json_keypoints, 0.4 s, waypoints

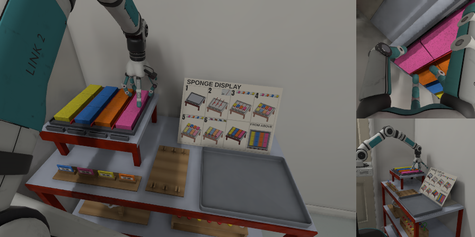R 697 180 208, 3 4 -100, -12 99 4, 71, tips 0 -44 147, 112 -36 130, 26 35 147, -25 35 147, -112 -36 129. Base. Camera 99 -156 596, 76 20 -62, 29 -96 5
{"arm": {"points": [693.1, 174.6, 328.0, 702.1, 134.5, 206.4, 691.2, 224.9, 209.9], "thumb": [0.0, -43.8, 147.1], "index": [112.2, -36.1, 129.9], "middle": [25.7, 35.2, 147.1], "ring": [-25.3, 35.1, 147.0], "little": [-112.4, -36.3, 129.4]}, "base": [0.0, 0.0, 0.000]}

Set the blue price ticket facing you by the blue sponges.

{"arm": {"points": [620.1, 153.8, 322.9, 625.0, 121.3, 198.9, 611.1, 210.6, 208.2], "thumb": [0.0, -43.9, 147.0], "index": [112.2, -36.9, 129.5], "middle": [25.1, 34.5, 147.0], "ring": [-24.7, 34.4, 147.0], "little": [-113.3, -36.9, 129.4]}, "base": [0.0, 0.1, 0.000]}
